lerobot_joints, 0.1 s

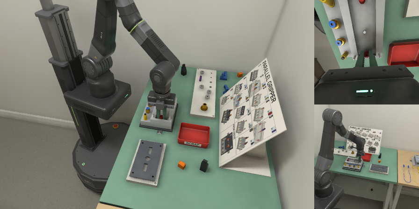R joints 6 31 98 0 51 70, 480 -111 66, 0 0 -100, 97 25 0, 13. Torso joints 430. Base. Camera 773 -735 774, -33 65 -68, 89 45 -1
{"j1.pos": 6.0, "j2.pos": 31.0, "j3.pos": 97.8, "j4.pos": -0.2, "j5.pos": 51.1, "j6.pos": 69.8, "grip.pos": 12, "t1.pos": 430.1, "forward.pos": 0.0, "left.pos": 0.0, "turn_left.pos": 0.0}

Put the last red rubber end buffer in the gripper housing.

{"j1.pos": 6.1, "j2.pos": 31.4, "j3.pos": 97.8, "j4.pos": 0.0, "j5.pos": 50.9, "j6.pos": 69.6, "grip.pos": 0, "t1.pos": 429.9, "forward.pos": 0.0, "left.pos": 0.0, "turn_left.pos": 0.0}
